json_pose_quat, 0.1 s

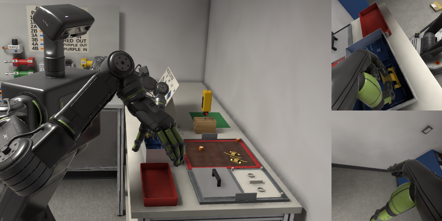R 460 -169 363, 0 0 -100, 100 0 0, 96, tips 15 -12 123, 21 106 124, 4 106 125, -13 107 122, -28 104 102. L 107 533 72, -20 -7 -98, -55 83 6, 4, tips 18 -32 107, 18 -59 108, 7 -43 69, -10 -41 61, -21 -40 55. Base. Camera 794 -917 754, -37 87 -33, 91 41 5
{"right": {"position": [0.460, -0.169, 0.363], "rotation": [0.000, -0.707, -0.707, 0.001], "gripper": 0.096, "thumb": [0.015, -0.012, 0.123], "index": [0.021, 0.106, 0.124], "middle": [0.004, 0.106, 0.125], "ring": [-0.013, 0.107, 0.122], "little": [-0.028, 0.104, 0.102]}, "left": {"position": [0.107, 0.533, 0.072], "rotation": [0.108, 0.287, -0.952, 0.002], "gripper": 0.004, "thumb": [0.018, -0.032, 0.107], "index": [0.018, -0.059, 0.108], "middle": [0.007, -0.043, 0.069], "ring": [-0.010, -0.041, 0.061], "little": [-0.021, -0.040, 0.055]}, "base": [0.000, 0.000, 0.000]}

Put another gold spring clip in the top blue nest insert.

{"right": {"position": [0.461, -0.169, 0.363]}, "left": {"position": [0.107, 0.533, 0.066], "rotation": [0.109, 0.288, -0.951, 0.002], "gripper": 0.002, "thumb": [0.018, -0.033, 0.106], "index": [0.018, -0.056, 0.107], "middle": [0.006, -0.043, 0.069], "ring": [-0.010, -0.041, 0.062], "little": [-0.021, -0.041, 0.055]}}
